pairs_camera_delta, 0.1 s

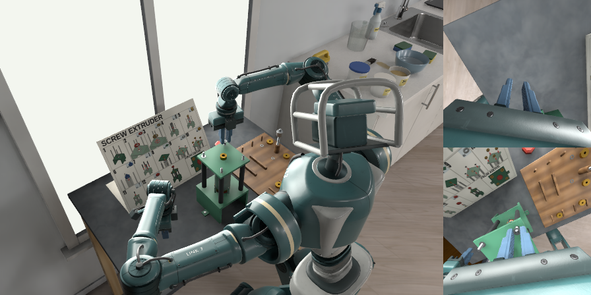R 12 -29 1252, -3 73 68, 90 -27 33, 14. L -185 277 1176, -3 73 69, -13 -68 72, 22. Base. Camera 1090, 2 -73 -68

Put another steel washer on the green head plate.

R: position x=+0 y=+1 z=+1 grip=-6 | base forward=+0 left=+0 turn_left=+0.0
